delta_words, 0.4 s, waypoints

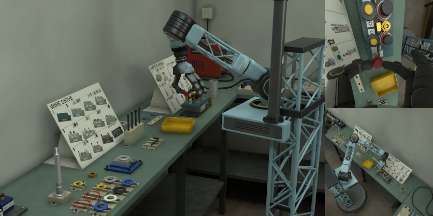R 134 683 2600, 18 98 -11, 83 -21 -51, 22, tips 0 -26 157, 30 94 176, 0 19 160, -30 95 176. Base. Camera 809, 0 28 96, 100 1 0

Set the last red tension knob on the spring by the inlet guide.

R left 1 up 10 away 2 ccw 35 open 7t500496500i500505497m500505500r500505498 B500500500
